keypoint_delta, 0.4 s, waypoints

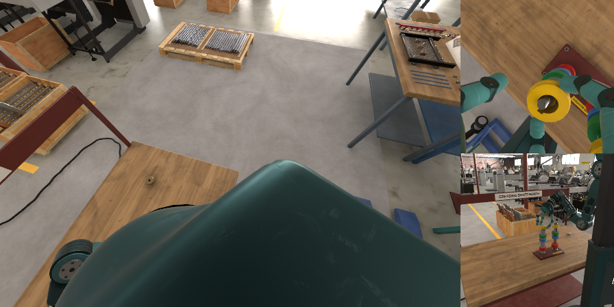R -356 608 -180, -4 92 -40, 16 40 90, 65, tips 0 -46 153, 33 19 154, -33 19 154. Base. Camera 852, 0 87 49, 100 0 0

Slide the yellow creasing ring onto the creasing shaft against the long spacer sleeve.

R477472545442514531489503546t500496500i506504499m494504499 B500500500
